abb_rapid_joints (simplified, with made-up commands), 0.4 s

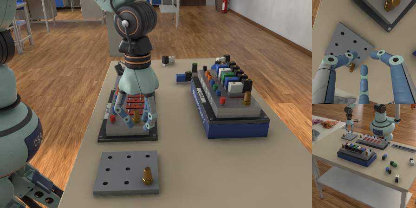R joints 25 18 111 5 43 -31, 390 -187 937, 0 0 -100, 100 4 0, 33, tips 0 -25 147, 22 12 147, -21 12 146. Torso joints 255. Base. Camera 381 -812 1294, 7 89 -44, 100 -9 -2
MoveAbsJ [24.9,18.2,111.1,5.3,42.9,-31.0], v10, fine, tool0;
g_MoveTo 33.3;
Set_thumb [0.0,-24.8,146.6];
Set_index [21.7,12.0,146.6];
Set_middle [-20.9,12.4,146.2];
Set_torso [255.0];
Set_base [0.0,0.0,0.0];

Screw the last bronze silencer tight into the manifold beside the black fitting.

MoveAbsJ [28.9,20.8,107.2,6.0,44.5,-77.7], v100, fine, tool0;
g_MoveTo 33.1;
Set_thumb [0.0,-25.5,146.4];
Set_index [21.7,11.9,146.5];
Set_middle [-20.9,13.0,146.2];
